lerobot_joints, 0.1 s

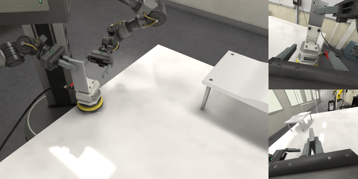R joints 49 6 -95 119 13 -51 -135, 369 208 266, 41 87 -26, 91 -42 0, 13. L joints 0 65 -103 131 70 9 -163, 264 262 150, 87 -47 -18, -47 -88 0, 110. Torso joints 674. Camera 1144 347 831, -73 9 -67, 12 99 1
{"right_j1.pos": 49.0, "right_j2.pos": 6.1, "right_j3.pos": -94.6, "right_j4.pos": 118.8, "right_j5.pos": 12.8, "right_j6.pos": -50.9, "right_j7.pos": -135.0, "right_grip.pos": 12, "left_j1.pos": -0.5, "left_j2.pos": 64.6, "left_j3.pos": -103.0, "left_j4.pos": 131.2, "left_j5.pos": 69.7, "left_j6.pos": 9.5, "left_j7.pos": -163.4, "left_grip.pos": 100, "t1.pos": 674.4}

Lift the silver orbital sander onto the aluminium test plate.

{"right_j1.pos": 48.3, "right_j2.pos": 6.1, "right_j3.pos": -94.7, "right_j4.pos": 118.7, "right_j5.pos": 14.3, "right_j6.pos": -50.7, "right_j7.pos": -136.4, "right_grip.pos": 39, "left_j1.pos": -2.1, "left_j2.pos": 71.6, "left_j3.pos": -105.3, "left_j4.pos": 134.3, "left_j5.pos": 66.3, "left_j6.pos": 16.2, "left_j7.pos": -163.8, "left_grip.pos": 100, "t1.pos": 674.4}
